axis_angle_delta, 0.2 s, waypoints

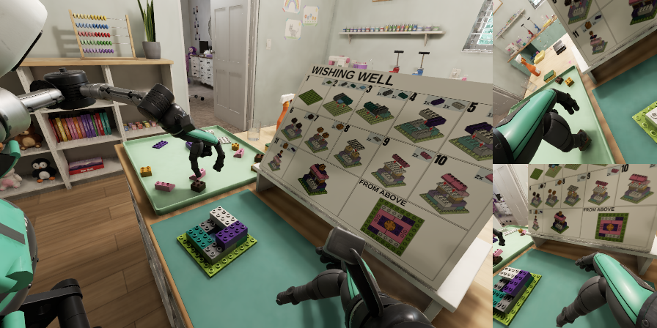R 463 -292 64, 0 70 -72, 100 0 0, 96, tips 15 -12 123, 21 106 124, 4 106 125, -13 107 122, -28 104 102. L 528 69 79, 0 -4 -100, -100 6 -1, 44, tips 15 -17 124, 24 -76 126, 7 -76 125, -10 -40 66, -21 -39 59. Camera 222 -382 393, 62 62 -48, 72 -70 4

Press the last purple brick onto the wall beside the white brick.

right position: 0.0 0.0 0.0
left position: 2.1 4.5 -0.1; rotation: 0.44 0.07 -0.89 1.1; gripper: 4.4; thumb: 0.0 0.0 0.1; index: 0.0 0.0 0.0; middle: 0.0 0.0 0.0; ring: 0.0 0.0 -0.1; little: 0.0 0.0 0.0
